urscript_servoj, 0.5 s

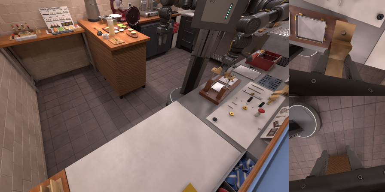R joints 112 53 -112 124 -79 9 96, 432 -351 1182, 0 0 -100, 90 -45 0, 42. L joints 99 13 -113 79 -71 13 40, 585 139 1112, -1 0 -100, 90 -45 -1, 35. Torso joints 935. Base. Camera 1437 -86 1580, -65 -27 -71, -39 92 0
servoj([1.9633, 0.9321, -1.9577, 2.1701, -1.3828, 0.1523, 1.6699]) # right
rq_move(159) # right
servoj([1.7215, 0.2257, -1.9710, 1.3839, -1.2400, 0.2240, 0.7020]) # left
rq_move(173) # left
set_torso([0.935])
set_base([0.000, 0.000, 0.0000])

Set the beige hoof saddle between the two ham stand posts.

servoj([1.9636, 0.9318, -1.9574, 2.1714, -1.3830, 0.1526, 1.6715]) # right
servoj([1.7068, 0.2563, -1.9655, 1.4542, -1.2352, 0.1782, 0.7377]) # left
rq_move(195) # left
set_base([0.000, 0.000, 0.0002])
